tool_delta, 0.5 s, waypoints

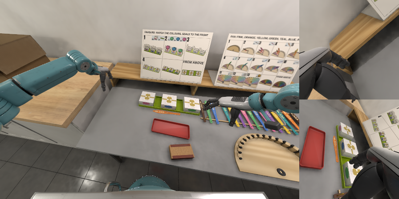R 318 397 253, 0 100 0, -68 0 74, 96, tips 15 -12 123, 21 106 124, 4 106 125. L -261 397 492, 0 100 0, -11 0 -99, 96, tips 15 12 123, 21 -101 126, 4 -106 126. Base. Head 0 48. Camera 1359, 0 75 66, 100 0 0

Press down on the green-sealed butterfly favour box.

done
